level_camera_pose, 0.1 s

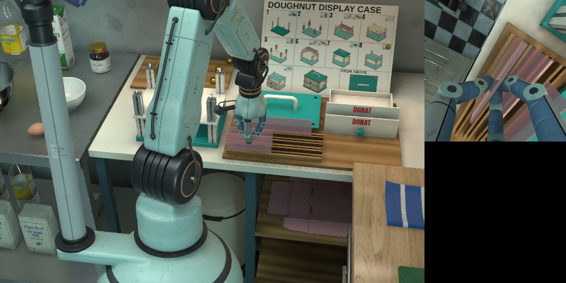R 70 1016 1319, -1 100 0, 19 0 98, 0, tips 0 -10 146, 5 4 145, -5 4 146. Base. Camera 1088, -2 61 79, 100 3 0
R517754580499600500519500598000t500500500i500500500m500500500 B500500500

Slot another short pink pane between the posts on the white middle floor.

R517753580499600500519500598030t500525483i471483475m528483473
